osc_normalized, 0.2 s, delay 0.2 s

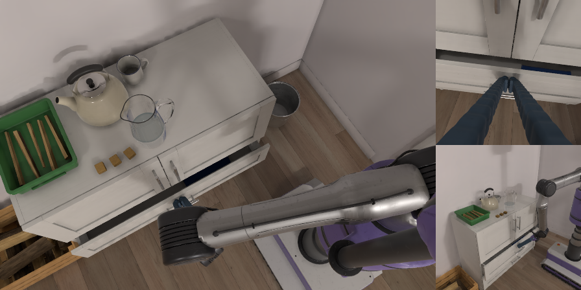R 461 499 453, 64 0 -77, 0 -100 0, 0. Camera 94 528 2021, 32 -19 -93, -50 -87 1

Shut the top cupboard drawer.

[0.043, 0.004, -0.002, 0.000, 0.000, 0.000, 1.00]
